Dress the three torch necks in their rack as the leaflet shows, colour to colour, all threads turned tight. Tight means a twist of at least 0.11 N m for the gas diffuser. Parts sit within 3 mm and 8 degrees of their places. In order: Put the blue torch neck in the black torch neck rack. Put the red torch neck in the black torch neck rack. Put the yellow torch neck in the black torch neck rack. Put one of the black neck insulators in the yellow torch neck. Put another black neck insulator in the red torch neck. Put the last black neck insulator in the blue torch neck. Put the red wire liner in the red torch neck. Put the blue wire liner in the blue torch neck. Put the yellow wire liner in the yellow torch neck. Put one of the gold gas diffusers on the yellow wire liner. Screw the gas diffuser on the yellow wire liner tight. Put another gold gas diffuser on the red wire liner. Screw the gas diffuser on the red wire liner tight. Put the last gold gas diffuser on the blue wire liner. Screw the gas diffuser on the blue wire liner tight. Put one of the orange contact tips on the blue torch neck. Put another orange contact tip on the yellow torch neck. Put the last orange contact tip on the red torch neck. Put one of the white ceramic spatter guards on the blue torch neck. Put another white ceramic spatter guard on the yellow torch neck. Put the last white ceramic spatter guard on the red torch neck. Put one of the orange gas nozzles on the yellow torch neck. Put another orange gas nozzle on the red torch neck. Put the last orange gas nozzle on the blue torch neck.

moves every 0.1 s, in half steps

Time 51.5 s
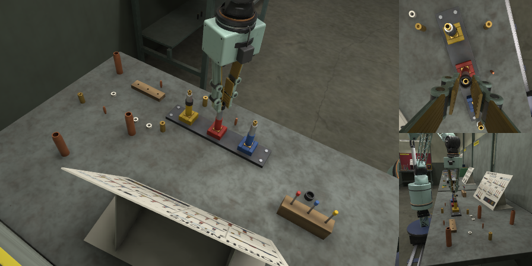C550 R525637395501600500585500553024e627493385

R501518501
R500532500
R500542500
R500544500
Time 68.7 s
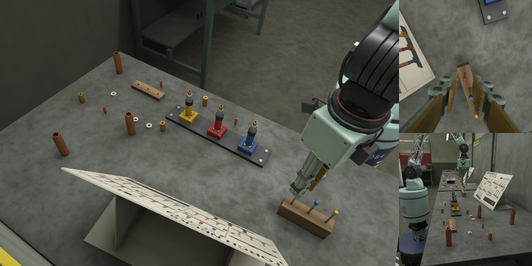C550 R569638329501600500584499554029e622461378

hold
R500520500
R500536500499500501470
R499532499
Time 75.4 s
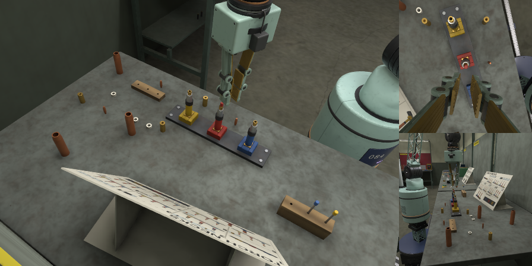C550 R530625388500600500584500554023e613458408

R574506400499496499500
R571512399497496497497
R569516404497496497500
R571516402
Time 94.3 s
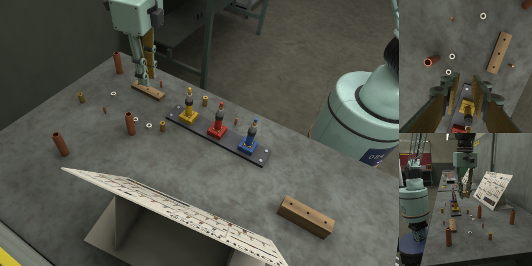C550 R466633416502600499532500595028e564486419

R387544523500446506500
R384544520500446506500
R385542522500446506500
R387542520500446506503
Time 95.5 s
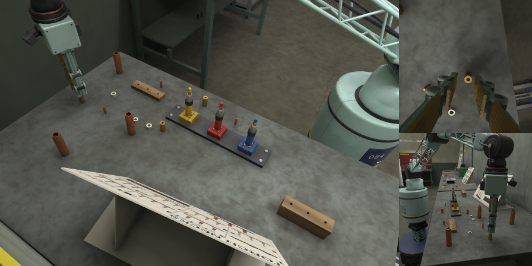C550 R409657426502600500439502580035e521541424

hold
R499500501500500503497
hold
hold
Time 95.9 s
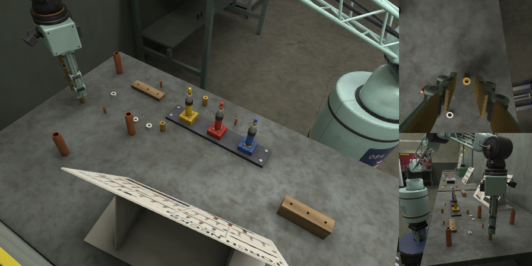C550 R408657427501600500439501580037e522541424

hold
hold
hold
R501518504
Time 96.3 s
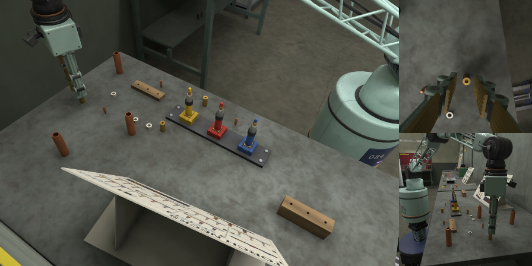C550 R408657427500600500439500580037e522540424

R499534508
R498544507
R499534501
R501518499
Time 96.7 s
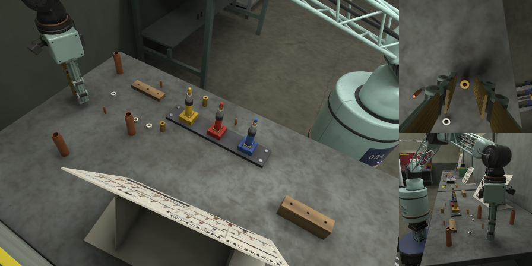C550 R408665428501600500439501580037e520544425

R500508500
R500500500
R500500500501500501463
hold
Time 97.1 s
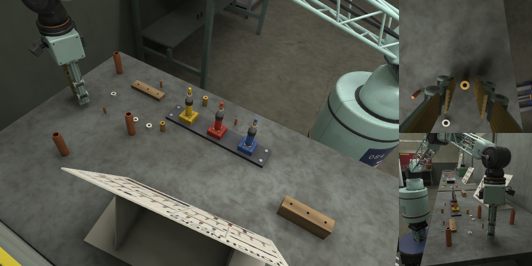C550 R408665428500600500439500580037e520544425

hold
hold
hold
hold
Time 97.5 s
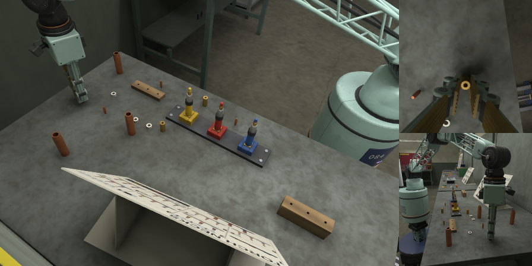C550 R408665428500600500439500580016e520543425

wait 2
R497488500
R497476500
R499466499
R500468500
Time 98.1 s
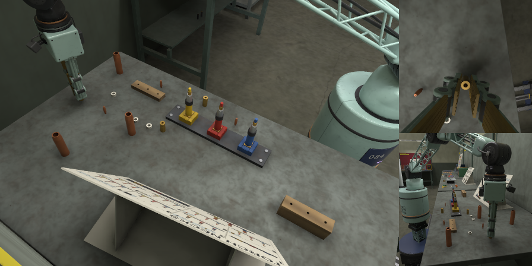C550 R408662428500600500439500580016e521542425

R499468501
R499472501
R499482501
hold
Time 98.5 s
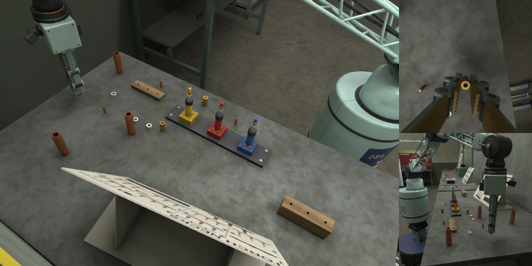C550 R408656428500600500439500580016e522540425

hold
hold
R533490495500476500500
R567478488500452500500
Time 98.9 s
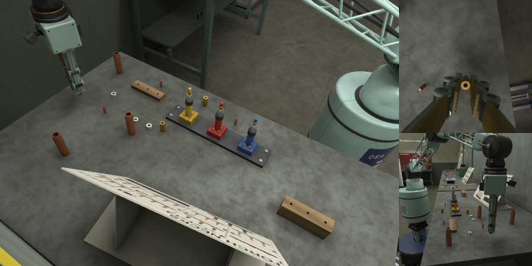C550 R409656428501600500435500576016e523538425

R595460480499434501500
R602454476500426500500
R609454475502420496500
R612454478500420494500
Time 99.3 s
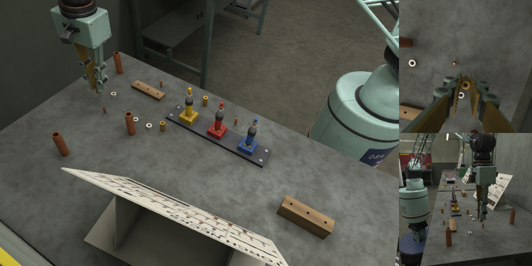C550 R430648423497600500406497534016e539512422

R612456481502422493500
R610460480501422492500
R609462478502420493500
R606464478500420494500
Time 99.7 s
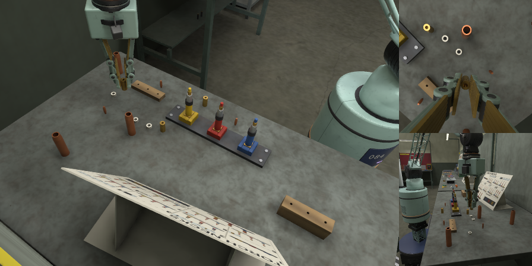C550 R452640419497600500402497478016e555493420

R606464481500420494500
R607464485500422494500
R610462485500422494500
R610458482500422494500
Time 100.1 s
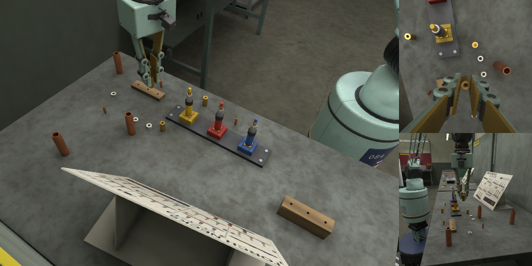C550 R475633415497600500429498429016e573479418

R607458479502420493500
R603462481502422493500
R589480483502434493500
R570498486499448493500
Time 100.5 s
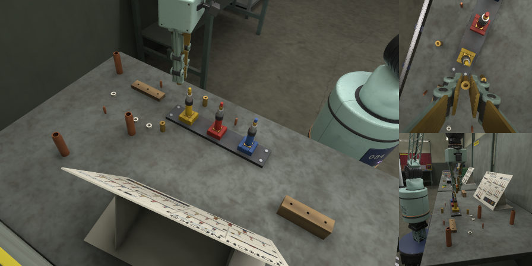C550 R496626411497600500476500403016e590468416

R539510490499470493500
R514508495
R499504499
hold
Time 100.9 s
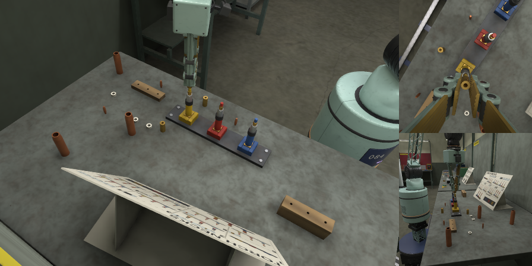C550 R501627410500600500489500401016e592467416

hold
hold
R501504501
R503508500
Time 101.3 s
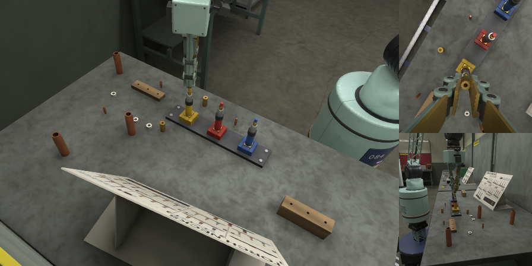C550 R501628410500600500488500401016e591467416

R503512500
R501516499
R500518500
R500520500
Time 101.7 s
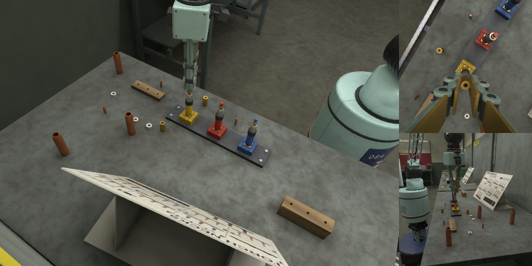C550 R501631410500600500488500401016e590468416

R501518499
R501520499
hold
hold
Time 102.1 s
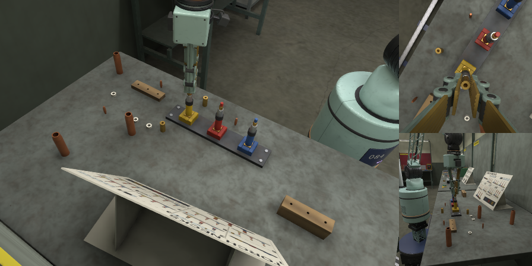C550 R502634410500600500488500401016e588469416

R500504500
hold
R500504500500506500500
R500504500500534500500
R499502499500566500500
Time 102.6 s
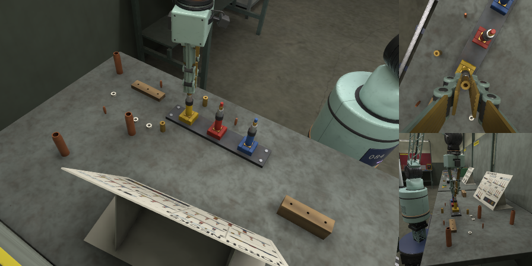C550 R502634410500600500473500404016e588469416

R499502499500584500500
R499502499500588500500
R500502500500588500500
R500502500500586500500
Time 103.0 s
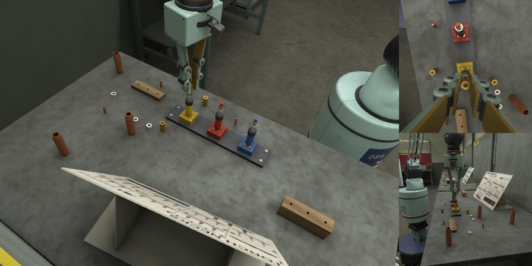C550 R501634409500600500422500437016e588469416

R500502500500586500500
R500502500500588500500
R501502499500588500500
R501502499500588500500
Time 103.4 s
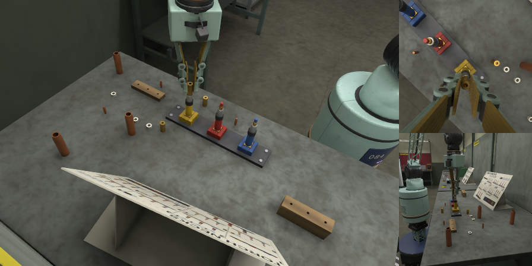C550 R501634409499600500400499494016e588469416

R499502499500586500500
R499502499499586499500
R500502500499588499500
R500502500500588500500
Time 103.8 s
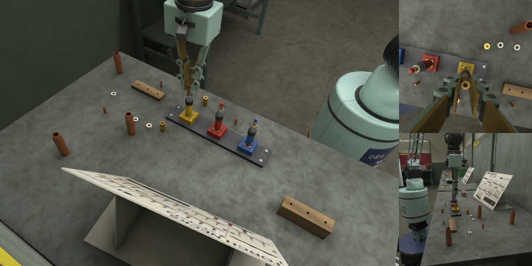C550 R501634409500600500416500554016e588469416

R500500500500588500500
R500500500499586499500
R500500500499586499500
R500500500500586500500
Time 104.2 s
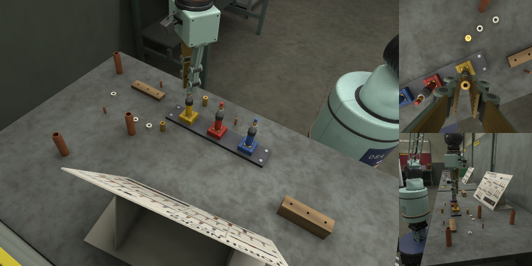C550 R501634410500600500463500593016e588469416

R500500500500586500500
R500502500500586500500
R500502500497586500500
R501500499499586499500
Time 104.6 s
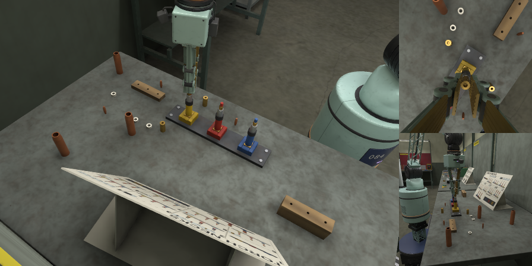C550 R501634410500600500524500597016e588469416

R501500499499586499500
R500500497500586500500
R500502500500588500500
R500502500500588500500
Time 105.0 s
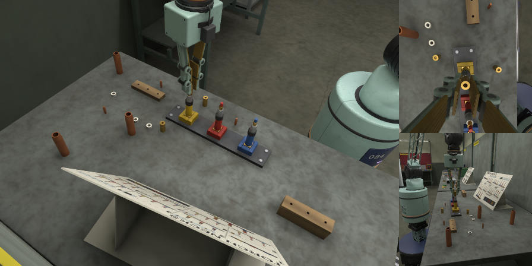C550 R501634410500600500576500565016e588469415

R500502503500586500500
R500500500500586500500
R500500500500586500500
R500502500500586500500
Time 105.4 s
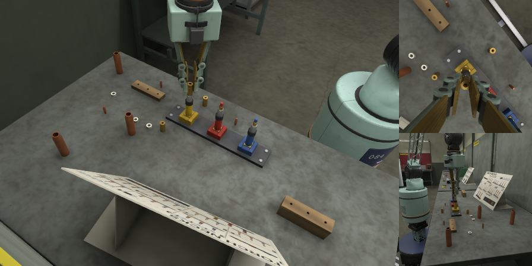C550 R501634410500600500600500508016e588469416

R500500500500586500500
R500500500500586500500
R500500500500586500500
R500502500500586500500
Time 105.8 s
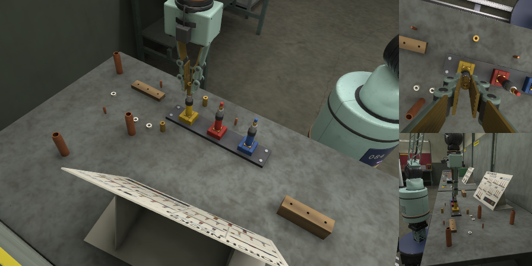C550 R502634410500600500586500449016e588469416

R500502500500586500500
R500502500500586500500
R500502500500586500500
R500502500500580500500
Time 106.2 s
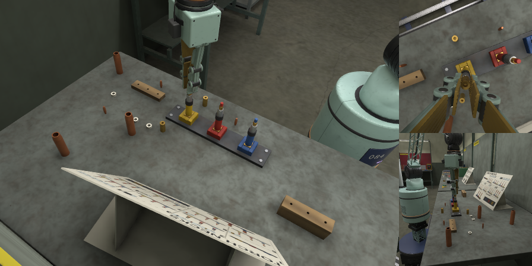C550 R502634410500600500540500408016e588469416

R500500500500552500500
hold
hold
R500500500499500499500
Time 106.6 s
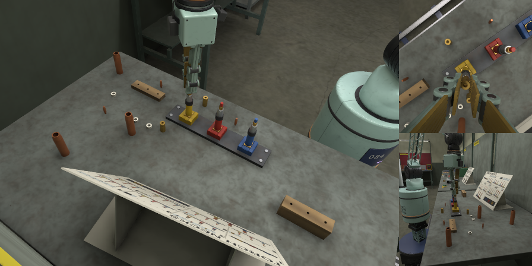C550 R502634410500600500526500403016e588469416

hold
hold
R500502500500502500515
R500502500500502500510
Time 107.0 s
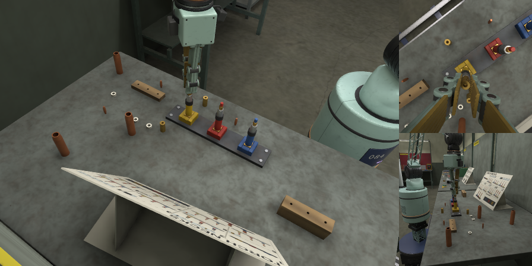C550 R502634410500600500525500403020e588469416

hold
hold
R500498500500494500500
R499498499500466500500
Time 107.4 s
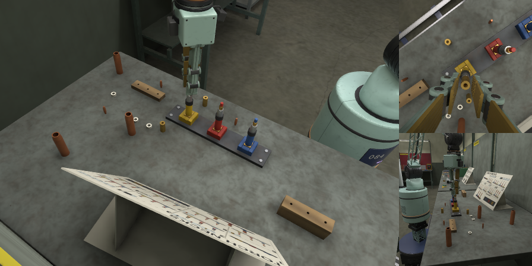C550 R502634410500600500528500404027e588469416

R499498499500436500500
R500500500500418500500
R501500499500414500500
R501500499500414500500
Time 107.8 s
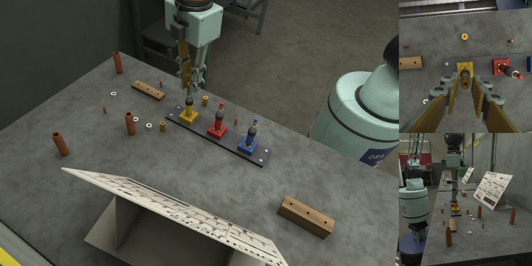C550 R502634410500600500576500435027e588469416

R500500500500416500500
R501500501500416500500
R501500501500416500500
R500500500500416500500
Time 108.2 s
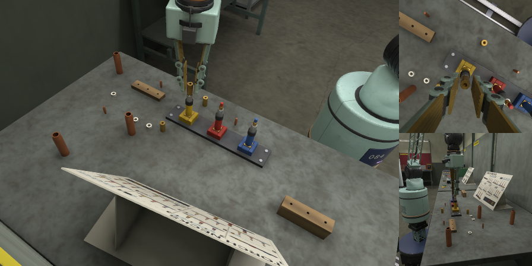C550 R502634410500600500599500490027e588469416

R500500500500416500500
R500500500500416500500
R500500500500416500500
R499500501500416500500
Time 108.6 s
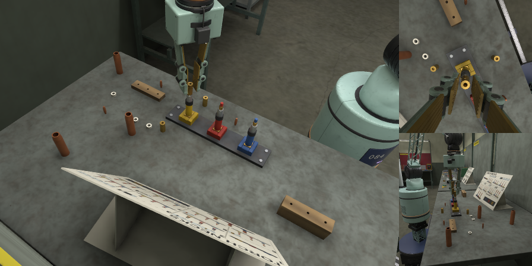C550 R502634410500600500588500548027e588469416

R500500500500416500500
R500500500500416500500
R499500499500416500500
R500500500500416500500
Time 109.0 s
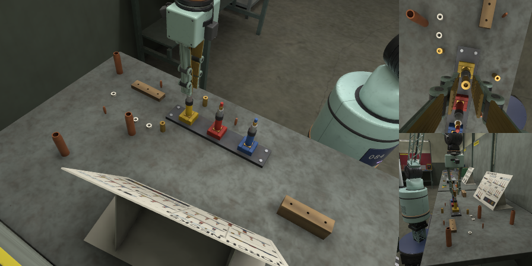C550 R501634410500600500544500590027e588469416

R500500500500416500500
R503500500500416500500
R500500500500416500500
R500500500500416500500
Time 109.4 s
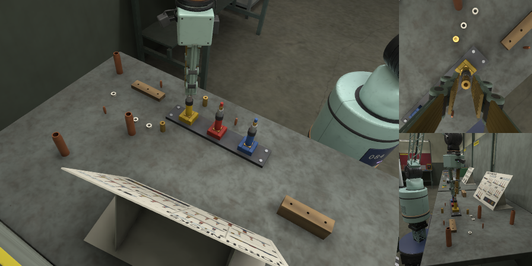C550 R501634410500600500485500599027e588469416

R500500500500416500500
R500500500500416500500
R500500500500416500500
R500500500500416500500
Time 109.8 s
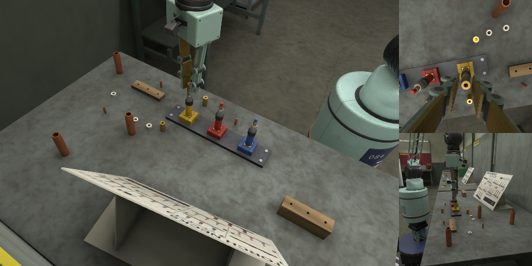C550 R501634410500600500431500573027e588469416

R500500500500416500500
R500498500500418500500
R500500500500416500500
R500500500500416500500
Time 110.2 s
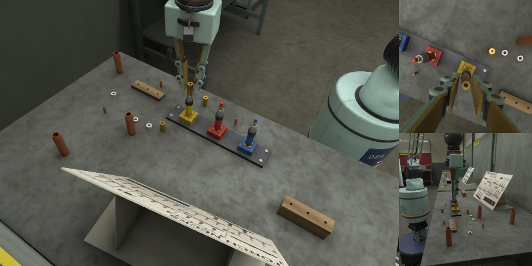C550 R502634409500600500402500521027e588469416

R500500500500416500500
R500500500500416500500
R500500500500416500500
R499502499499416501500
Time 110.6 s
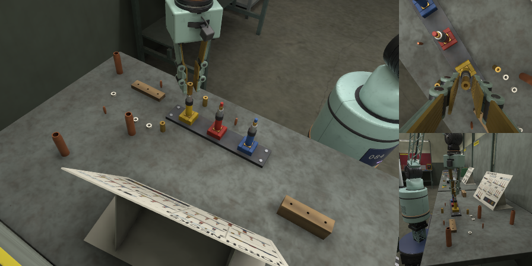C550 R502634409500600500408500461027e588469416

R499502499499416501500
R500502500500416500500
R500500500501416501500
R500500500501416501500
